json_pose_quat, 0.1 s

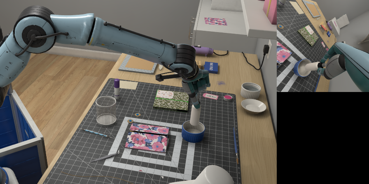R 495 761 166, 25 26 -93, -73 68 0, 10, tips 18 36 148, 19 73 150, 8 54 75, -12 51 66, -26 50 61. Camera 1239 8 814, -72 47 -51, 54 84 3
{"arm": {"position": [0.495, 0.761, 0.166], "rotation": [0.169, -0.394, 0.900, 0.072], "gripper": 0.010, "thumb": [0.018, 0.036, 0.148], "index": [0.019, 0.073, 0.150], "middle": [0.008, 0.054, 0.075], "ring": [-0.012, 0.051, 0.066], "little": [-0.026, 0.050, 0.061]}}

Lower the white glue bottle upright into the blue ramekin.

{"arm": {"position": [0.496, 0.760, 0.137], "gripper": 0.000, "thumb": [0.019, 0.047, 0.145], "index": [0.020, 0.063, 0.147], "little": [-0.025, 0.049, 0.061]}}
